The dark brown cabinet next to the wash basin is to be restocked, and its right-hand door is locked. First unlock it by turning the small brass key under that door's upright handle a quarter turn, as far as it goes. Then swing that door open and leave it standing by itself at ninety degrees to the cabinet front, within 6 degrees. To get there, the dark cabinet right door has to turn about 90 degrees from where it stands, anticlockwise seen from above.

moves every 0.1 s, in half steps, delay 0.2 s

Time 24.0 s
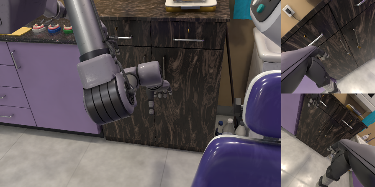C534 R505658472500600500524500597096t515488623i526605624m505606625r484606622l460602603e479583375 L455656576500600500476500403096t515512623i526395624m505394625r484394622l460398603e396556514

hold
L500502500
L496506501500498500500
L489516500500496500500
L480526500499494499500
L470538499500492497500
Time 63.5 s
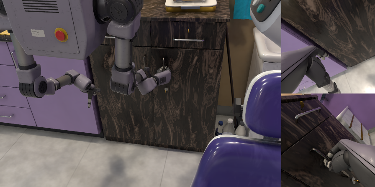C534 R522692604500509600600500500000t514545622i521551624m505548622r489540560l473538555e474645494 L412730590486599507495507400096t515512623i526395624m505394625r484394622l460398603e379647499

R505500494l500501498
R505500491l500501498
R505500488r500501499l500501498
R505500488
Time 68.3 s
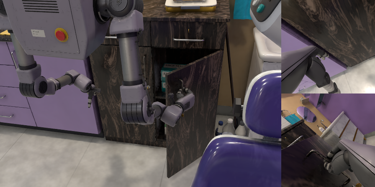C534 R542692543485509599599500515000t515542622i521552625m505553625r488542557l472539552e489640440 L413730590486599507495507400096t515512623i526395624m505394625r484394622l460398603e379647499

Rt504525486i499486493m500489493r500501497l500501498
Rt503515492i499490496m500494497
R506498499t502506496i500494498m500498499l500501498
R509498495t500498500i500499500m500502501r500501498l500501498
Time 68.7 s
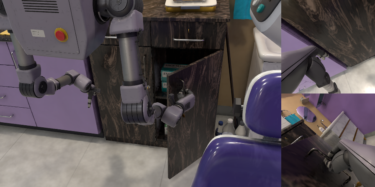C534 R542692543485509599599500515000t515548620i521553625m505549623r488543556l472540552e489640440 L412730590486599507495507400096t515512623i526395624m505394625r484394622l460398603e379647499

R515500489500498500500t500493502i500501501m500504503
R518500484m500504502r500500501l500500501
R522500479500498500500t500496501r500499503l500499503
R525500476500498500500t502513495i499492497m500494497r500498504l500498504
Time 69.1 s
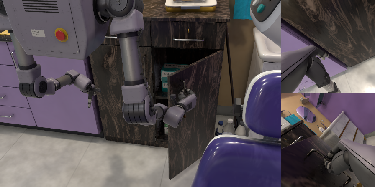C534 R545692541484509598599500516000t515542621i521554626m505553625r488543555l472541550e491640439 L413730590486599507495507400096t515512623i526395624m505394625r484394622l460398603e379647499

R526500475500498500500t504529486i499484492m500486492l500499502
R527500473500498500500t505534480i499481490m500483489r500500501l500500499
R530500476500498500500t505528484i499484492m500487492r500501498
R532500477500496500500t503518490i499488495m500492495l500501498
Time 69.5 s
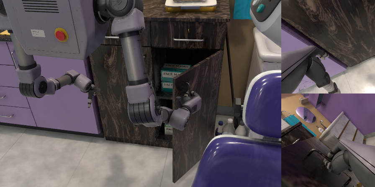C534 R550692535483509598599500517000t514547620i521552625m505550623r488542559l472539553e496638436 L412730590486599507495507400096t515512623i526395624m505394625r484394622l460398603e379647499

R532500477t502509495i499493497m500496498r500501498l500501498
R532498477500498500500t502512494i499491496m500495497r500501498
R533498478500498500500t502513494i499490496m500494497r500500499l500499500
R532500480500498500500t503515493i499488495m500493496r500499501l500499501
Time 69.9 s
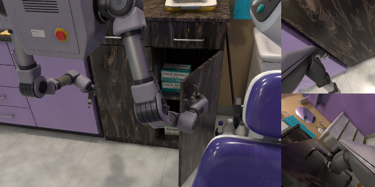C534 R557692530481509598598500519000t515547620i521553625m505550623r488543556l472541551e502636435 L412730590486599507495507400096t515512623i526395624m505394625r484394622l460398603e379647499

R532502483500498500500t503516493m500492496r500499502l500499502
R534502481500498500500t503517492i499487494m500492495r500499502
R535500482500498500500t503518492i499486494m500491495
R535500482500498500500t503516493i499488495m500492496r500501499l500501499
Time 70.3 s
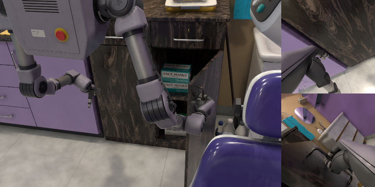C534 R563692526479509597598500521000t515548620i521553625m505550624r488542557l472539552e507635435 L412730590486599507495507400096t515512623i526395624m505394625r484394622l460398603e379647499

R535500482500498500500t501507497i499492497m500496498r500501498l500501498
R534500484500498500500t500499500i500497499m500501500
R533500486500498500500t500493501i500499500m500503501r500501498l500501498
R534500487500498500500r500500501l500500501
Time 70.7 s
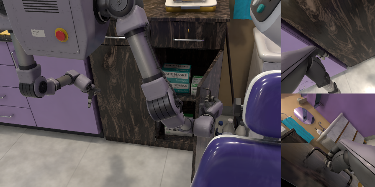C534 R571692522477509597597500523000t515547621i521554626m505551624r488543556l472540551e512634436 L413730590486599507495507400096t515512623i526395624m505394625r484394622l460398603e379647499

R533500488500498500500i500499500r500499503l500499502
R532500490500498500500r500498504l500498503
R528500492500498500500t502514495i499492497m500493497r500499503l500498503
R528500492t504528486i499484492m500486492l500499502
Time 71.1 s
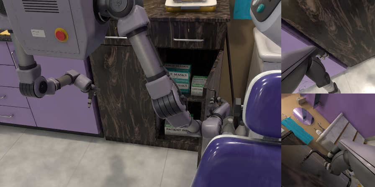C534 R578692520475509597597500525000t515541622i521553626m505553625r488542558l472540552e517633440 L412730590486599507495507400096t515512623i526395624m505394625r484394622l460398603e379647499

R525500492500498500500t505533482i499482490m500484490r500500499l500501500
R526498493t504523488i499486493m500490494r500501497l500501498
R524500496t502513493i499491496m500494497
R521500497t501504497i500495498m500498499r500501498l500501498
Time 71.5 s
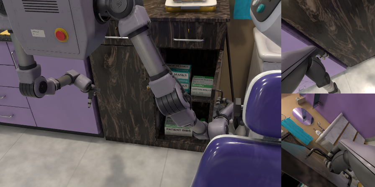C534 R583692518474509596597500526000t514548620i521553625m505550623r488542558l472540553e520634443 L413730590486599507495507400096t515512623i526395624m505394625r484394622l460398603e379647499

R517502496500498500500t500496500i500499500m500502501r500501498l500501498
R514500496t499493502i500501501m500504502
R513500497r500500501l500500501
R510500498t499496501r500499503l500499502
